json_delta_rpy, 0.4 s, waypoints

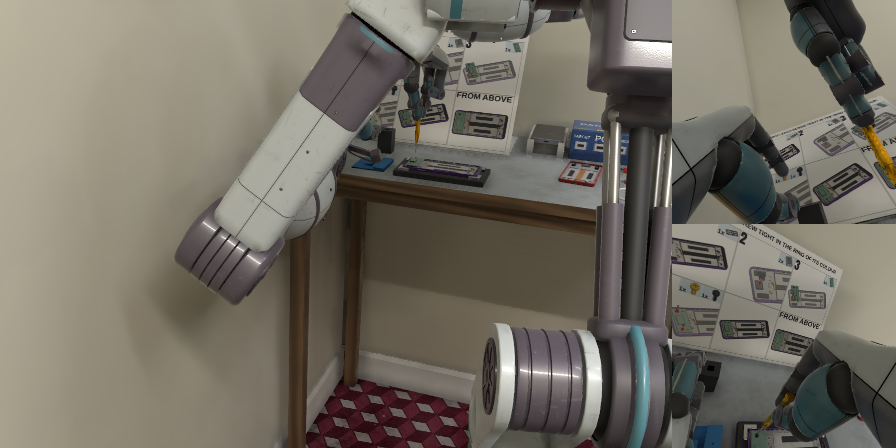R 634 248 944, 11 3 -99, 81 -58 7, 0, tips 23 49 153, 25 66 154, 9 56 79. L 707 349 904, 88 -31 -36, -41 -10 -91, 12, tips 22 -35 154, 23 -82 155, 9 -54 92. Base. Camera -818 214 1254, 92 13 -37, 15 -99 3

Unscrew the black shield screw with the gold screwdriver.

{"right": {"position": {"x": -1.1, "y": 1.9, "z": -1.1}, "rotation": {"roll": -1.1, "pitch": -0.3, "yaw": -40.1}, "thumb": {"thumb_x": 3.1, "thumb_y": 15.6, "thumb_z": -5.1}, "index": {"index_x": 2.5, "index_y": -16.0, "index_z": -6.2}, "middle": {"middle_x": 0.0, "middle_y": 0.0, "middle_z": 0.5}}, "left": {"position": {"x": 0.2, "y": 0.1, "z": 0.3}, "rotation": {"roll": 0.0, "pitch": 0.0, "yaw": -0.1}, "grip": 0.11, "thumb": {"thumb_x": 0.2, "thumb_y": 0.2, "thumb_z": 0.0}, "index": {"index_x": -0.1, "index_y": -0.1, "index_z": 0.0}, "middle": {"middle_x": -0.1, "middle_y": -0.3, "middle_z": 0.3}}, "base": {"forward": 0.0, "left": 0.1, "turn_left": 0.0}}
